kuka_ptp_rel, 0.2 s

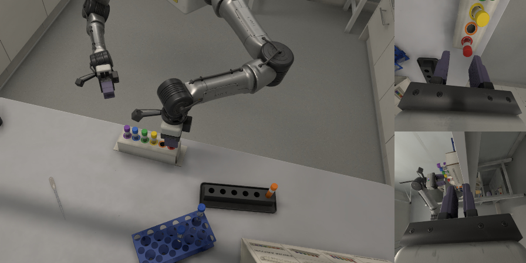R joints 31 11 -67 91 45 -5 78, 463 173 -2, 40 92 -1, 0 -1 -100, 13. L joints 62 78 -58 95 85 -95 -37, 459 542 134, 0 0 -100, -78 -62 0, 38. Torso joints 207. Base. Camera 818 959 937, -43 -39 -81, -75 66 8

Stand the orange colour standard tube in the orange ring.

R: PTP_REL {A1 -0.08, A2 -0.01, A3 0.04, A4 0.05, A5 -0.04, A6 -0.04, A7 -0.02}
L: PTP_REL {A1 -2.29, A2 5.11, A3 0.33, A4 -3.94, A5 1.95, A6 2.61, A7 -7.05}
